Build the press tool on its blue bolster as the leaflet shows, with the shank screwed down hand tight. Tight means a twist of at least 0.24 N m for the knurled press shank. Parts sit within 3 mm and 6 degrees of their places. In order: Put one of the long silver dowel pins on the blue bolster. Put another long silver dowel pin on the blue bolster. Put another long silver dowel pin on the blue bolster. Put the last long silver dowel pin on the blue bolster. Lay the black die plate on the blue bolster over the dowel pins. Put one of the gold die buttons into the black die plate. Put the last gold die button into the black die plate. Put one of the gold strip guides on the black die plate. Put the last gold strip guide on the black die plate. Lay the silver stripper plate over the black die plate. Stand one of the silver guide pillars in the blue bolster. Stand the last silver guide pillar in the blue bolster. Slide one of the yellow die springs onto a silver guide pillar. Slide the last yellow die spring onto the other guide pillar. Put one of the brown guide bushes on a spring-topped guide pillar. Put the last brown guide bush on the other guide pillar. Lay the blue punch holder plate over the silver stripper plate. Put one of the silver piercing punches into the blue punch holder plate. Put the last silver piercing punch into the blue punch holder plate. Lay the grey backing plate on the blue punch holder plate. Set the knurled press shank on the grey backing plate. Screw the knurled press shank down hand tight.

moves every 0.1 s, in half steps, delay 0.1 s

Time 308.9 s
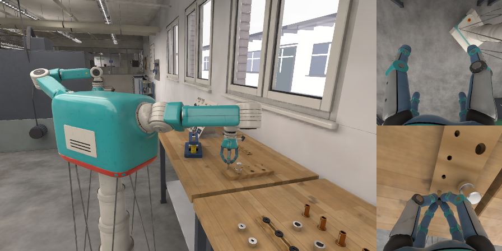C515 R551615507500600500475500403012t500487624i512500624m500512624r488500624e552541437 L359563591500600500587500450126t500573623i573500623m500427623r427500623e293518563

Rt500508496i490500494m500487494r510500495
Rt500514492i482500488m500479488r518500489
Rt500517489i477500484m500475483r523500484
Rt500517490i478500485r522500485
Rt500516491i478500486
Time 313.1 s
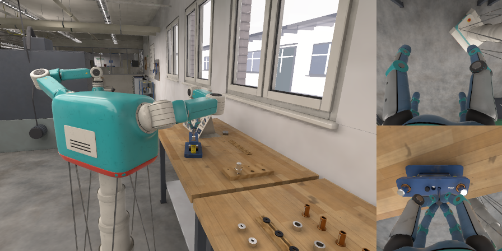C515 R508590575499600500428500430008t500489622i511500622m500510623r489500622e532543506 L359563591500600500587500450126t500573623i573500623m500427623r427500623e293519563

R498508498
R498508500
R500508500
R500508500
R498508498
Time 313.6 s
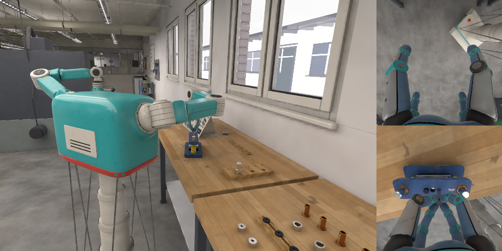C515 R508593575499600500428500430008t500489622i511500622m500510623r489500622e532544506 L359563591500600500587500450126t500573623i573500623m500427623r427500623e293519563

R498508498
R500508498
R500508498
R498508498
R498508500
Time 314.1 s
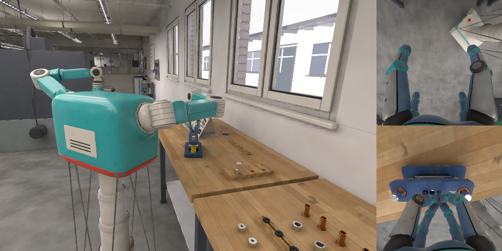C515 R508596575499600500428500430008t500489622i511500622m500510623r489500622e532546506 L359563591500600500587500450126t500573623i573500623m500427623r427500623e293519563

R498508500
R500508498
R500508498
R500508498
R498508498
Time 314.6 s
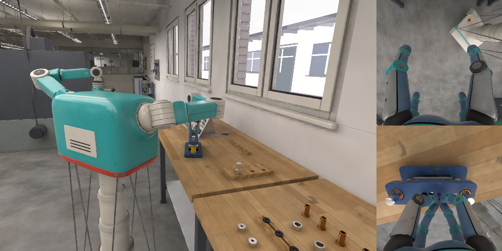C515 R508599575499600500428500430008t500489622i511500622m500510623r489500622e532547506 L359563591500600500587500450126t500573623i573500623m500427623r427500623e293519563

R498508498
R500508500
R500510500
R500508498
R500508498
